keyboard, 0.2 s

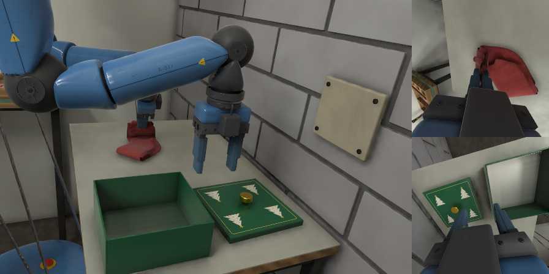R 52 290 572, 0 100 -1, -94 0 -35, 60. L -155 362 944, -14 86 48, 24 50 -83, 8. Base. Camera 437, 4 38 92, 99 -12 0

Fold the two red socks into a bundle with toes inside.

L> d4 f5 s13 i5 e1 j1 x1
